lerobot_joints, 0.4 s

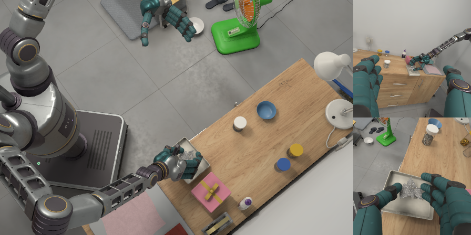R joints 31 56 26 105 74 -2 -73, 794 -89 75, 45 48 -75, 85 -49 19, 60, tips 0 -48 232, 37 40 234, 0 40 234, -37 46 235. L joints 54 39 5 96 59 86 -40, 633 406 352, 48 -88 -7, -83 -47 30, 202, tips 0 120 232, 37 -117 234, 0 -117 234, -37 -117 234. Torso joints 157. Camera 816 -450 1796, -6 31 -95, 99 14 -2
{"right_j1.pos": 30.8, "right_j2.pos": 55.9, "right_j3.pos": 26.4, "right_j4.pos": 105.1, "right_j5.pos": 74.0, "right_j6.pos": -2.0, "right_j7.pos": -72.8, "right_grip.pos": 30, "right_thumb_x.pos": 0.0, "right_thumb_y.pos": -47.7, "right_thumb_z.pos": 232.0, "right_index_x.pos": 36.8, "right_index_y.pos": 40.1, "right_index_z.pos": 234.2, "right_middle_x.pos": 0.0, "right_middle_y.pos": 40.2, "right_middle_z.pos": 234.0, "right_ring_x.pos": -36.8, "right_ring_y.pos": 46.5, "right_ring_z.pos": 235.1, "left_j1.pos": 53.8, "left_j2.pos": 39.2, "left_j3.pos": 4.9, "left_j4.pos": 95.7, "left_j5.pos": 59.4, "left_j6.pos": 85.8, "left_j7.pos": -39.5, "left_grip.pos": 100, "left_thumb_x.pos": 0.0, "left_thumb_y.pos": 119.6, "left_thumb_z.pos": 231.8, "left_index_x.pos": 36.8, "left_index_y.pos": -116.9, "left_index_z.pos": 234.5, "left_middle_x.pos": 0.0, "left_middle_y.pos": -116.9, "left_middle_z.pos": 234.5, "left_ring_x.pos": -36.8, "left_ring_y.pos": -116.9, "left_ring_z.pos": 234.5, "t1.pos": 157.4}

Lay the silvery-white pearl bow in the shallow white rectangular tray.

{"right_j1.pos": 32.8, "right_j2.pos": 59.2, "right_j3.pos": 27.4, "right_j4.pos": 102.9, "right_j5.pos": 71.9, "right_j6.pos": -3.1, "right_j7.pos": -73.3, "right_grip.pos": 22, "right_thumb_x.pos": 0.0, "right_thumb_y.pos": -43.6, "right_thumb_z.pos": 231.2, "right_index_x.pos": 36.9, "right_index_y.pos": 40.4, "right_index_z.pos": 234.2, "right_middle_x.pos": 0.0, "right_middle_y.pos": 40.2, "right_middle_z.pos": 234.5, "right_ring_x.pos": -36.9, "right_ring_y.pos": 40.4, "right_ring_z.pos": 234.1, "left_j1.pos": 53.8, "left_j2.pos": 39.2, "left_j3.pos": 4.9, "left_j4.pos": 95.7, "left_j5.pos": 59.3, "left_j6.pos": 85.8, "left_j7.pos": -39.5, "left_grip.pos": 100, "left_thumb_x.pos": 0.0, "left_thumb_y.pos": 119.6, "left_thumb_z.pos": 231.8, "left_index_x.pos": 36.8, "left_index_y.pos": -116.9, "left_index_z.pos": 234.5, "left_middle_x.pos": 0.0, "left_middle_y.pos": -116.9, "left_middle_z.pos": 234.5, "left_ring_x.pos": -36.8, "left_ring_y.pos": -116.9, "left_ring_z.pos": 234.5, "t1.pos": 157.3}
